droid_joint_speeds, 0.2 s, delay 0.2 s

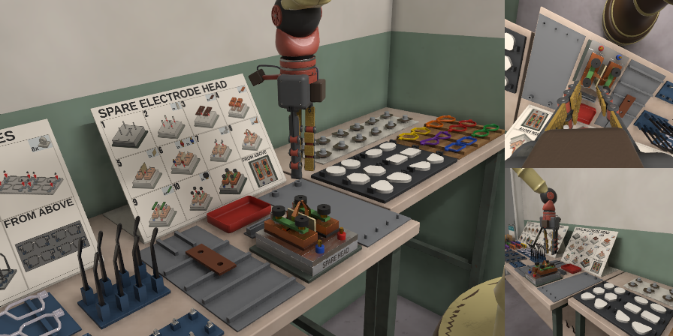R joints -8 20 27 88 0 46 136, 620 81 986, 0 0 -100, -79 62 0, 34. Torso joints 259. Base. Camera -192 401 1342, 89 -25 -38, -29 -96 -5

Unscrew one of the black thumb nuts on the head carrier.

[0.00, 0.08, 0.05, -0.03, -0.01, -0.12, 0.55, 0.75, 0.000, 0.000, 0.000, 0.00]
